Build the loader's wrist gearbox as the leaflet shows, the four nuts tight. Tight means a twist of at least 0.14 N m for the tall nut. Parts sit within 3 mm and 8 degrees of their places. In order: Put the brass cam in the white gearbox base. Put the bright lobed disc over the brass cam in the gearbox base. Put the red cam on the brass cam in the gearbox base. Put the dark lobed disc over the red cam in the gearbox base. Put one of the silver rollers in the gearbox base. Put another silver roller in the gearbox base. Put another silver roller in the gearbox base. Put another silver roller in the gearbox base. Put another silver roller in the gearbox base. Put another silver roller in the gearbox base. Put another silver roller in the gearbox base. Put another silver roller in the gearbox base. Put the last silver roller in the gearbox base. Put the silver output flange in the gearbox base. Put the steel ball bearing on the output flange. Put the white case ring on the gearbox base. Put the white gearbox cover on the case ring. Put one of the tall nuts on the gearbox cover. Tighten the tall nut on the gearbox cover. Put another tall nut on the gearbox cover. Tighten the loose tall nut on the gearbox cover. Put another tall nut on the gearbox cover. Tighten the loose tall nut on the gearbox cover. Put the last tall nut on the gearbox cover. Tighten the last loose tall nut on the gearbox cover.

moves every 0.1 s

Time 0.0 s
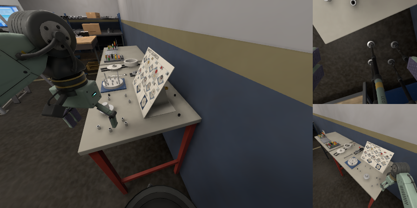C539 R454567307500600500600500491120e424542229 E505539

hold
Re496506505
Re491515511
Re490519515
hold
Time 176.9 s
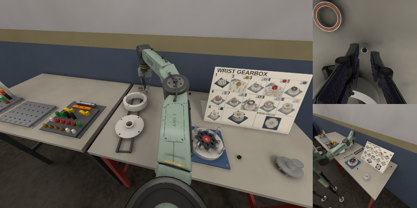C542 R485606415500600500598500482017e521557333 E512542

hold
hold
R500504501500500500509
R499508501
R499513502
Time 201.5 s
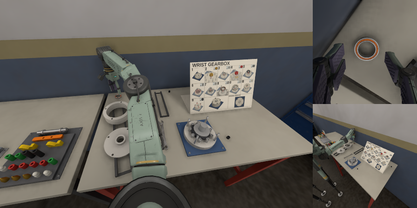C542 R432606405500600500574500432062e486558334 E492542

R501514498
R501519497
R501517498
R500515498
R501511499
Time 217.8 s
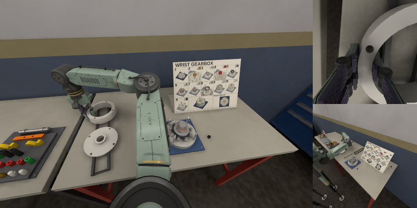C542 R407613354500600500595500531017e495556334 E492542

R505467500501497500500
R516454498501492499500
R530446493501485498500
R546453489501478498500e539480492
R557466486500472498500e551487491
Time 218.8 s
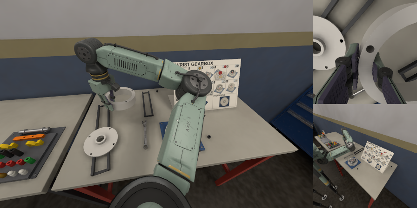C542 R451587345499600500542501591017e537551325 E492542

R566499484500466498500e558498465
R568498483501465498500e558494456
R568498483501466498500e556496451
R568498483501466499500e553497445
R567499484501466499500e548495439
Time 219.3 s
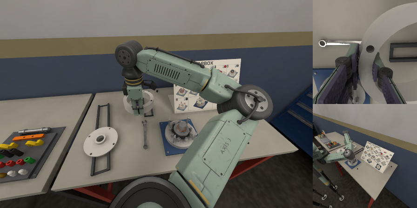C542 R486587336500600499482501598017e566551302 E492542

R566499485501466499500e543496435
R566499484501466499500e538499432
R564499483501466500500e531504434
R563499482501466500500e524500430
R564499482501466500500e518499429
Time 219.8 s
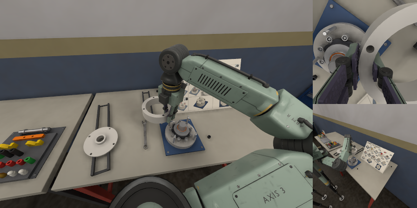C542 R520588327501600499427501569017e584551269 E492542

R562499483501467501500e510496432
R557499486501470501500e506500442
R550499489501474501500e502501454
R537500493501481501500e500501468
R521500497501489501500e500502483
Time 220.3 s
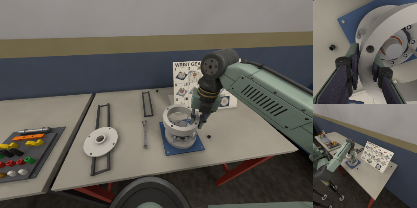C542 R547588321501600499403501525017e586550243 E492542

R508499500501495501500e501503494
hold
R500498500
hold
hold
R499498500500500503500
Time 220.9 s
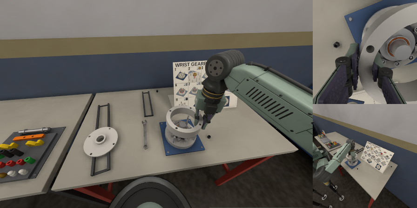C542 R549589320502600500402502521017e586550242 E492542

hold
R500500500501500503500
R500502500
R500504500501501503500
R500504500
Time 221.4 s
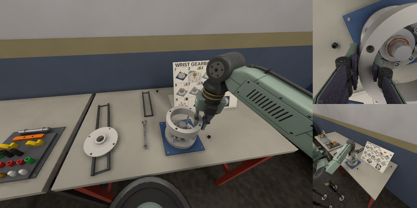C542 R549591321500600500402499522017e587552241 E492542

R500503500
R500503500501500503500
R500503500
R500503500
R500503500
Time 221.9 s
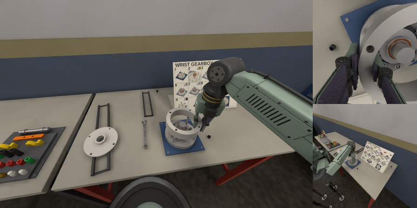C542 R549593321498600501402498522017e588555241 E492542

R500504500e500501497
R501504499
R501503499
R500502499
R499503500
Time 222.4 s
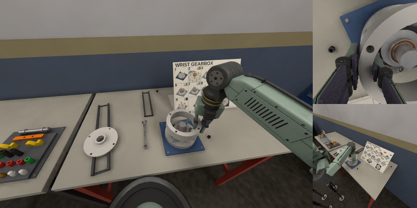C542 R550596321498600501402498522017e588556240 E492542

R499503500
R499503500
R499503500
R499503500
R499503500
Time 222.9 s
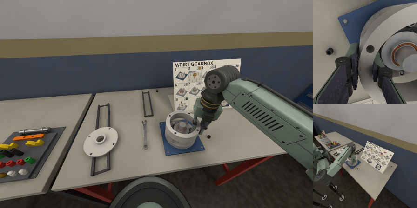C542 R549599321498600501402498522017e588557240 E492542

R499502500
R499503500
R499503500
R500504500
R500503501
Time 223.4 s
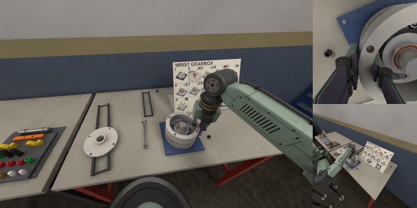C542 R549602321498600501402498522017e589559240 E492542

R500504501e500501498
R500503500
R499504500
R499504501
R499503501
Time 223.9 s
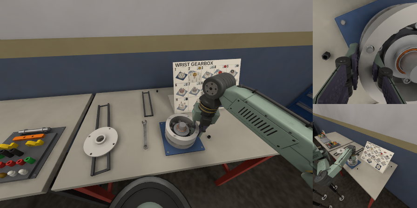C542 R549605321498600501402498522017e589560240 E492542

R499503501
R499504501
R499504501
R499502501
hold
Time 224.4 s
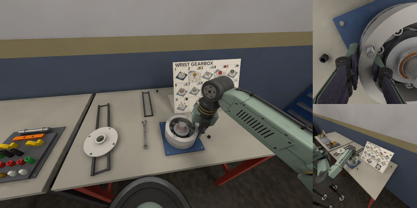C542 R549608321498600501402498522017e589561240 E492542

hold
R500498500
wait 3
R500500500500500500514
R500500500500500500507
hold
hold
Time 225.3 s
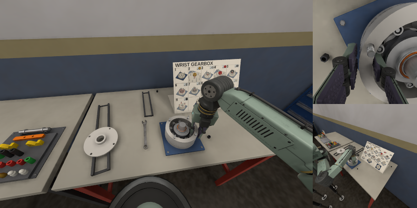C542 R549607321499600501402498522023e589561240 E492542

R499501500
R499497501
R498491501
R499478501
R500467500e496482502
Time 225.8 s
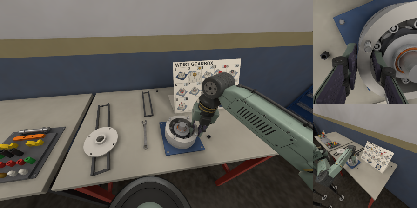C542 R549603321498600501402498522024e589560241 E492542

R499465499e495480502
R494472499e496484503
R481484500e497488509
R467494501e496486515
R452499501e495483523
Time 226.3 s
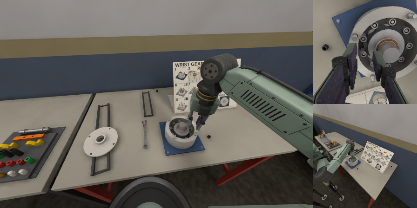C542 R542591321498600501402498522024e587551244 E492542

R441499500e492479531
R436499497500500500500e489477535
R435500495e489485543
R435500495500500500500e488492552
R435502497e484500563
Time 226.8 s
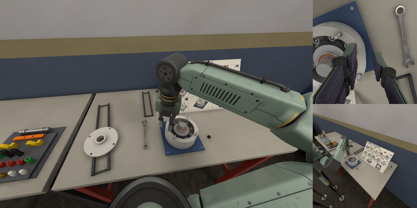C542 R510591320499600501402499522024e581542265 E492542

R435505497e480508570
R435508496e473507570
R437511496e465506567
R434513497e455508569
R432515498500500500500e447507567
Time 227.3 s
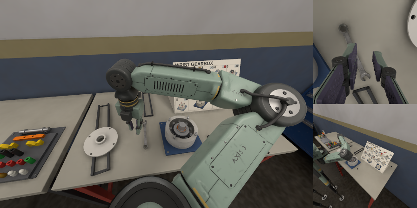C542 R480595318500600501402500522024e565544300 E492542

R433516498e441512562
R434513497e438508551
R437511497
R446508498500500501500e445507531
R458506498e457513524
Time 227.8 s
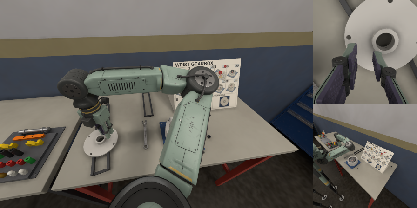C542 R447601316501600500402501522024e534547325 E492542

R474504499
R487502500
hold
hold
hold
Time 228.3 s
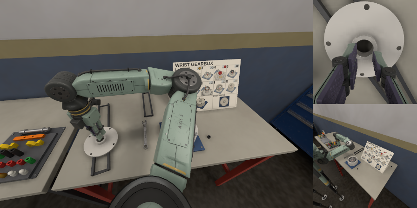C542 R437603316500600500402500522024e526549328 E492542

R500500500500500500538
R500501500
R500503499
R500505499
R500507499
